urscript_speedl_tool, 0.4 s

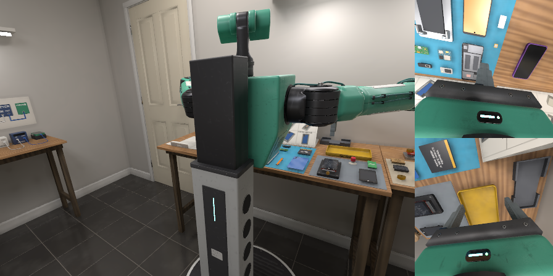R 686 334 1108, 0 100 0, 57 0 82, 95. L 230 326 1252, 0 100 0, -82 0 57, 0. Base. Camera 449, -2 28 96, 100 7 0

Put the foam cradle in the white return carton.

speedl(in_tool([0.001, 0.000, -0.001, 0.00, 0.00, 0.00]), a=5) # right
rq_move(34) # right
speedl(in_tool([0.000, 0.001, 0.000, 0.00, 0.00, 0.00]), a=5) # left
rq_move(254) # left
set_base([0.005, -0.031, -0.001])
